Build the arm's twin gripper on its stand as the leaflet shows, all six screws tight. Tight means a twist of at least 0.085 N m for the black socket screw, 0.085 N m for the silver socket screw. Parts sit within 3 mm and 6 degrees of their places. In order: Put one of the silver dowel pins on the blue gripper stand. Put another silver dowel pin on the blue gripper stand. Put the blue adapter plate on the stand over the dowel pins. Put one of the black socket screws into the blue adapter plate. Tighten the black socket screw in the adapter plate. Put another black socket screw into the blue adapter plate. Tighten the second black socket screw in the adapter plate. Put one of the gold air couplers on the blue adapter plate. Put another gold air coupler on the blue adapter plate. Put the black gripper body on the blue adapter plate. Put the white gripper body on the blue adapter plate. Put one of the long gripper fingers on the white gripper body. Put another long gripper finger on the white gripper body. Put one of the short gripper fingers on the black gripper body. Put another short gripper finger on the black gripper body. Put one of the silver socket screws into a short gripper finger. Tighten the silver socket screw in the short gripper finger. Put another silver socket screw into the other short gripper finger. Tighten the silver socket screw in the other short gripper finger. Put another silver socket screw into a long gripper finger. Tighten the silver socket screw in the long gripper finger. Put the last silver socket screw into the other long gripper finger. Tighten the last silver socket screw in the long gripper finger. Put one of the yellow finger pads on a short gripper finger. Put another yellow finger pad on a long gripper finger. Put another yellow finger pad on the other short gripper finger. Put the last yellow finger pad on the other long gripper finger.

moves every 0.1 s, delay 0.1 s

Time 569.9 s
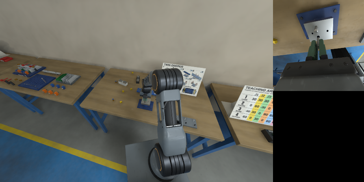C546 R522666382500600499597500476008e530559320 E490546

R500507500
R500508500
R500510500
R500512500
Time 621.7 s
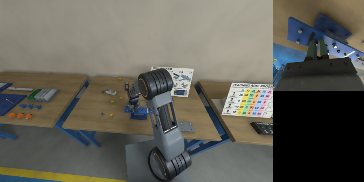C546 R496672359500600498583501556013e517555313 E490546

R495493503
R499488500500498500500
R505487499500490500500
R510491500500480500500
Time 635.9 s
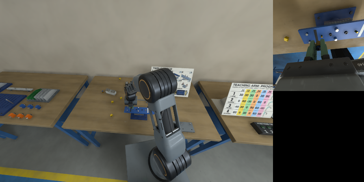C546 R492663360500600500600500496015e518552307 E490546

hold
R501500500500500500500
hold
hold
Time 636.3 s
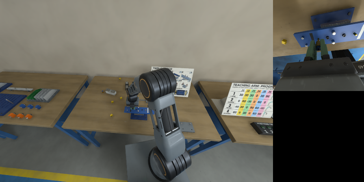C546 R494666360500600500600500494015e518552309 E490546

R500503501
R501505501
R501507501501500500500
R500507500
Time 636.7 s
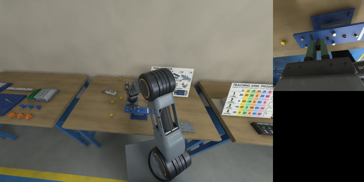C546 R494667360500600500600500495015e518553309 E490546

R500508500
R500509500
R500506500
R500502500
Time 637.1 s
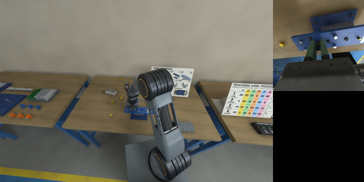C546 R494670360500600500600500495015e517554311 E490546

hold
hold
R500505500
R500508500
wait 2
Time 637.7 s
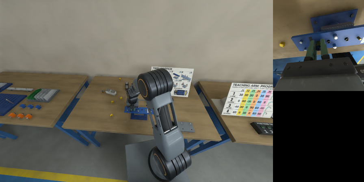C546 R494670360500600501600500494015e517555312 E490546

R500507500
hold
hold
R500507500499500500510
R500507500499500500508
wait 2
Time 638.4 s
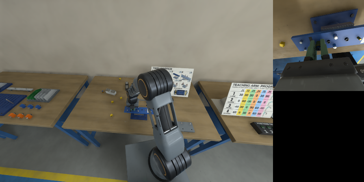C546 R494670361500600500600500494015e517555312 E490546

hold
hold
R500493499
R500482500
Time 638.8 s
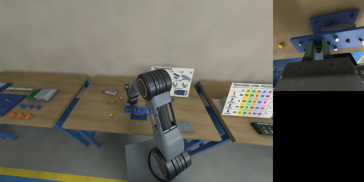C546 R494672360500600500600500494023e517556312 E490546

R502474502
R506470506
R515472514500501500500
R525476526
